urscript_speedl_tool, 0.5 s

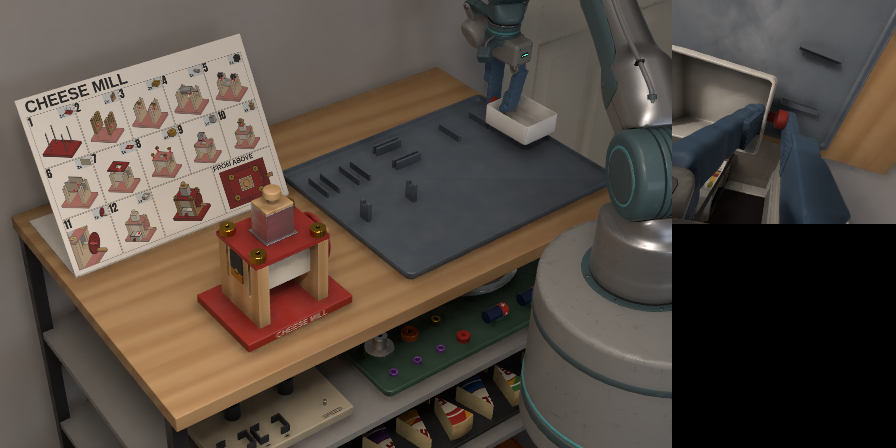R 323 1104 1928, -1 100 0, -62 -1 78, 24. Base. Camera 1165, 0 59 81, 100 -1 0

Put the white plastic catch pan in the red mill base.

speedl(in_tool([0.071, -0.038, -0.054, 0.01, -0.01, -0.26]), a=5)
rq_move(255)
set_base([0.000, 0.000, 0.000])
